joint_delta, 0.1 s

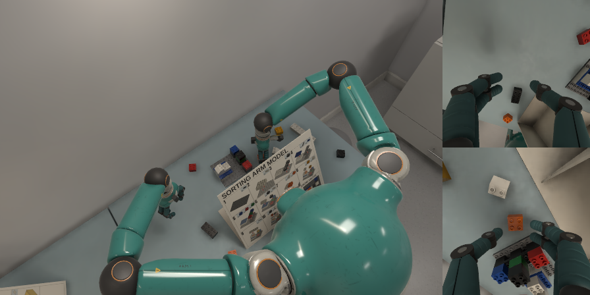R joints 110 52 -104 109 -86 62 109, 436 -115 858, 0 0 -100, -84 54 0, 45, tips 0 -32 146, 12 31 147, -12 31 146. L joints 122 85 -114 114 -75 69 -24, 435 310 951, 0 0 -100, 36 -93 0, 46, tips 0 32 146, 12 -31 147, -12 -31 147. Torso joints 455. Base. Camera 4 304 1932, 46 -24 -86, -59 -80 -9

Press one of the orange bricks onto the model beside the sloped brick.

R493498498498493495501499t500500500i500500500m500500500 L499507501500500503484499t500500500i500501500m500500500 B500500500
